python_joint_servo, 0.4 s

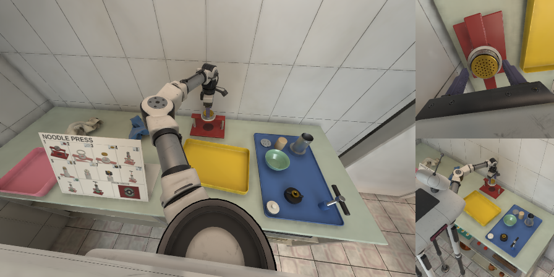R joints -37 96 99 62 -100 -85 67, 888 71 952, 0 0 -100, -100 2 0, 76. Torso joints 686. Base. Camera 247 8 1473, 63 7 -77, 11 -99 0
arm.servo_j([-0.644, 1.682, 1.729, 1.086, -1.746, -1.487, 1.167])
arm.gripper.move(0.076)
torso.move(0.686)
base.move(0.000, 0.000, 0.000)

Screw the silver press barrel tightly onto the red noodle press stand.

arm.servo_j([-0.590, 1.733, 1.730, 1.240, -1.776, -1.474, 0.637])
arm.gripper.move(0.080)
